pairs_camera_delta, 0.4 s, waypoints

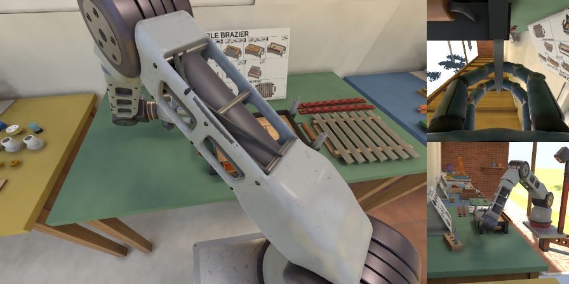R -34 -117 577, 99 -8 12, -14 -74 66, 10, tips 18 -11 146, 18 15 146, -18 14 146, -18 -12 146. Base. Camera 503, 0 -65 -76

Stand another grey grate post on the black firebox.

position x=+0 y=+7 z=+8 grip=-10 thumb thumb_x=+0 thumb_y=+18 thumb_z=-10 index index_x=+0 index_y=-26 index_z=-13 middle middle_x=+0 middle_y=-25 middle_z=-12 ring ring_x=+0 ring_y=+22 ring_z=-11 | base forward=+0 left=+0 turn_left=+0.0
